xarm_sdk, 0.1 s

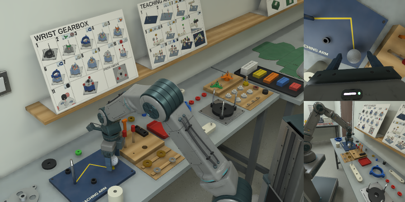R 367 -399 59, 0 -1 -100, -49 -87 1, 80. Base. Camera 473 632 989, -21 -82 -54, -97 25 0
arm.set_servo_cartesian([367.1, -398.9, 58.8, 179.7, -0.2, -29.3])
arm.set_gripper_position(614)
base.move(0.0, 0.0, 0.0)

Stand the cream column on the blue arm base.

arm.set_servo_cartesian([367.1, -398.9, 64.7, 179.7, -0.1, -29.3])
